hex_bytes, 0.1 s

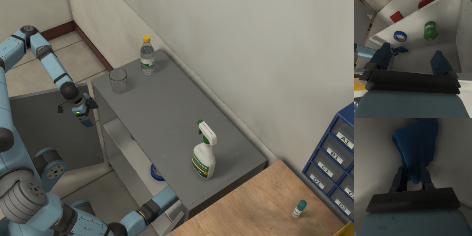R 192 1681 905, 53 71 47, 53 -71 47, 32. L -340 1414 1076, 40 91 -3, 8 0 100, 94. Camera 2178, 3 80 60, 100 -4 0

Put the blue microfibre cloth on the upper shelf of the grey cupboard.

7CF7C5749800800800A98800800800800800800000
